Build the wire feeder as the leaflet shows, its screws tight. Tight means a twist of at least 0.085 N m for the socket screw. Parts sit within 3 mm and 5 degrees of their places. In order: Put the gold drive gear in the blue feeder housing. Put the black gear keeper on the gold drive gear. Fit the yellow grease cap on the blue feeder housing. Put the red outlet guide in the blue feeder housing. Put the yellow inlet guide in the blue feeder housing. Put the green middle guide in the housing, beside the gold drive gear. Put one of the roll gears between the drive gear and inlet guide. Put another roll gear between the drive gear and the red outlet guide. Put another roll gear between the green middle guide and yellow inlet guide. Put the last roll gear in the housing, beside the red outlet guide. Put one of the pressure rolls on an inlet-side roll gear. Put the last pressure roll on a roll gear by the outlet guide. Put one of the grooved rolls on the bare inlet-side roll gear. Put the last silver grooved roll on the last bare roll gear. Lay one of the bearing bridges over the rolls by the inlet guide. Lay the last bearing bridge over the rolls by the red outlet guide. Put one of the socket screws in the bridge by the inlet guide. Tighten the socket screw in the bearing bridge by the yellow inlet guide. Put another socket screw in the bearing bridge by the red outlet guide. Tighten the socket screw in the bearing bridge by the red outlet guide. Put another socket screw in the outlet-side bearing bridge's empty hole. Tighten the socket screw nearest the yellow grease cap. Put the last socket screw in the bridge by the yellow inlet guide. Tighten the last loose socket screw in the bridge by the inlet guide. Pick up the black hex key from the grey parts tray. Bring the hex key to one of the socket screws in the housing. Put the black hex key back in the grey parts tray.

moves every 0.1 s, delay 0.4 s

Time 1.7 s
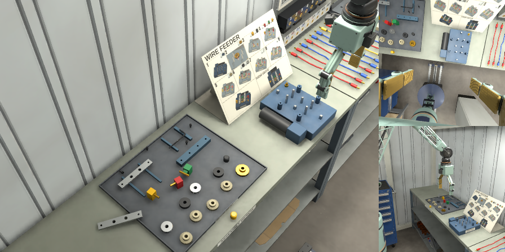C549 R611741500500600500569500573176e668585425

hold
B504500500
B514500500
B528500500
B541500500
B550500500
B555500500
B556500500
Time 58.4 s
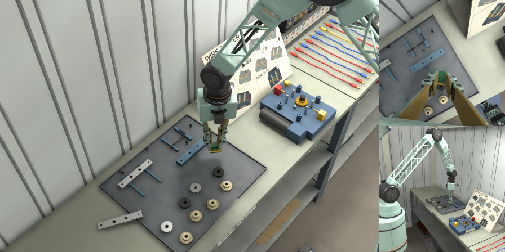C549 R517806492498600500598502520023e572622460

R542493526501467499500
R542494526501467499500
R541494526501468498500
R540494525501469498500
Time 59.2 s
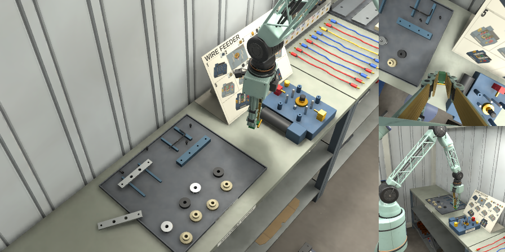C549 R554800516498600499536501593023e596613476

R540494525501469498500
R540494525501469498500
R540494525500469499500
R538496524500470499500
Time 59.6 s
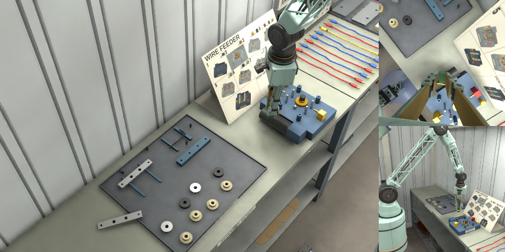C549 R569798526499600500494500600023e607610483

R530503519501477499500
R519511513501485498500
R509517507502492498500
R503518503
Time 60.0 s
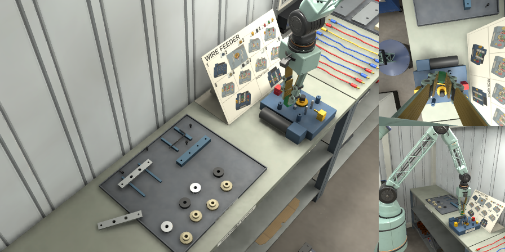C549 R589795538499600499443500582023e620608489

R500513500501500499500
R499506500
hold
R500501500
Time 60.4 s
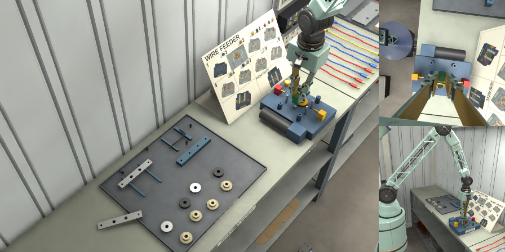C549 R596800543500600499428500569023e624610495

hold
hold
R500502500
R500505500
R500507500
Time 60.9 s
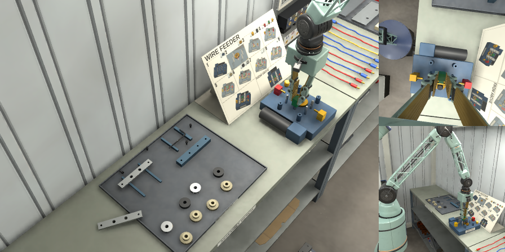C549 R596802543500600500428500569023e622612497

R500507500
R500507500
R500509500
R500508500
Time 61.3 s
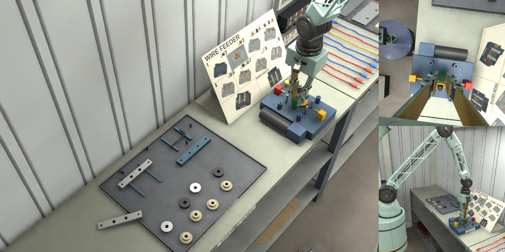C549 R596804543500600500428500570023e622613498

R500506500
R500503499
hold
R500501500
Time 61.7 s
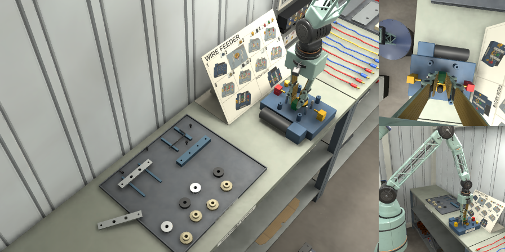C549 R596808543500600500428500570023e621616500

hold
R500501500500500500510
R500501500500500500506
hold
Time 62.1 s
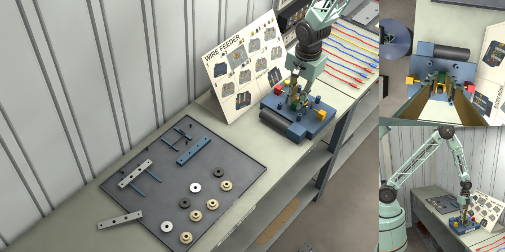C549 R596809543500600501428500570023e620616501

hold
hold
hold
R500489500
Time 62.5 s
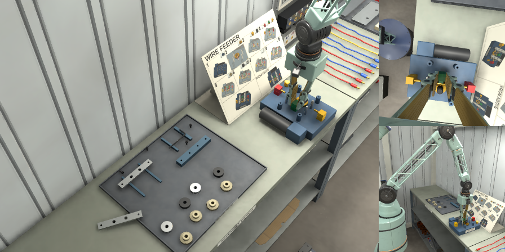C549 R596809543500600500428500569023e620617501

R498478497500501500507
R488475485500503500500
R476481473500504500500
R468492461500505499500
R463500455500506500500
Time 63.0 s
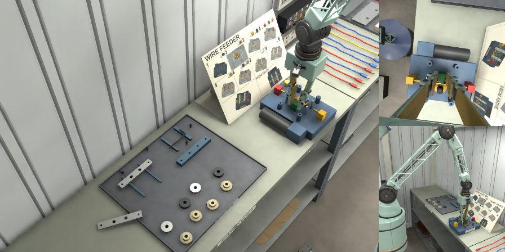C549 R596807543500600500428500569029e621616500

R460504453499507500500
R461503453498507500500
R462503453498507501500
R462504453499507501500
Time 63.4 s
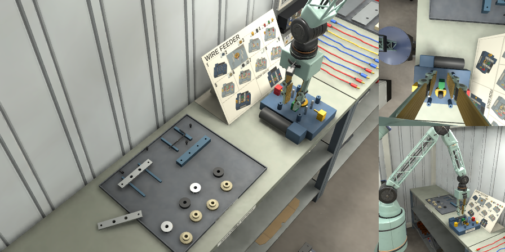C549 R587799532500600501432500574036e617609489

R461504453499507501500
R460504453498507502500
R461504453498506502500
R462504453498506501500
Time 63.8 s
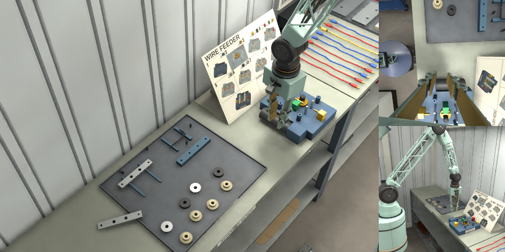C549 R571801511501600501441500581036e603608476

R461504452498507501500
R461504453498507502500
R461504453498507502500
R461504453497507502500
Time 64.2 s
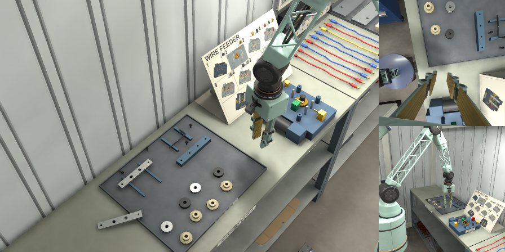C549 R554802491501600502450499586036e591609463

R460504452498507501500
R460504453498507501500
R461504452498506502500
R461504453498506502500
